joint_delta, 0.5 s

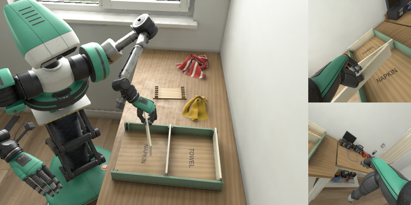R joints 116 81 -95 128 66 -42 37, 539 -206 203, 36 15 -92, 85 36 39, 96, tips 15 -12 123, 21 106 124, 4 106 125, -13 107 122, -28 104 102. L joints -15 129 34 133 78 -81 117, 456 256 151, 4 1 -100, -68 -73 -3, 1, tips 16 -38 123, 20 -55 126, 5 -52 124, -12 -48 121, -28 -51 109. Torso joints 180. Base. Camera 1125 -187 975, -61 44 -66, 58 82 0

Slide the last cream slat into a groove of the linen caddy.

R498500498500498503501500t500500500i500500500m500500500r500500500l500500500 L332587695498476470549499t501465482i499527486m500510495r501504498l500499500 T501 B500500500
